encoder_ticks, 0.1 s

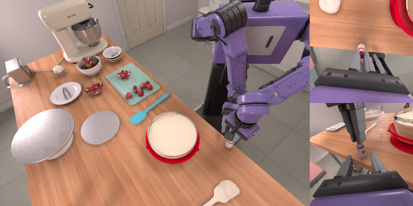R joints 128 -10 30 125 11 95 134, 510 -104 945, 94 -16 -31, -17 -99 0, 53. L joints 98 -16 78 39 -41 -106 -143, 560 -114 986, 0 0 -100, -76 -65 0, 13. Torso joints 756. Camera 883 -318 1593, -61 -17 -78, -15 98 -10
3507,1940,2385,3474,2173,3126,3575,53,3162,1864,2936,2488,1583,845,424,13,756

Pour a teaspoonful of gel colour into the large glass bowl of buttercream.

3497,1955,2371,3446,2166,3099,3570,47,3162,1863,2936,2487,1583,845,424,0,756
